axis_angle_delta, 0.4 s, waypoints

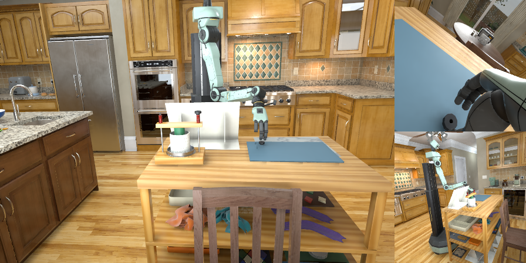R 560 233 63, 0 0 -100, 97 -23 0, 48, tips 19 23 148, 31 90 150, 8 90 150, -13 48 80. Base. Camera 1943 -246 496, -96 7 -27, 9 100 -3

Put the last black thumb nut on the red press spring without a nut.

position: 0.0 -0.2 -1.4; rotation: 0.82 0.28 -0.50 0.2; gripper: 4.8; thumb: 0.0 0.0 0.0; index: 0.0 0.0 0.0; ring: 0.0 0.0 0.0
base: 0.0 0.0 0.0
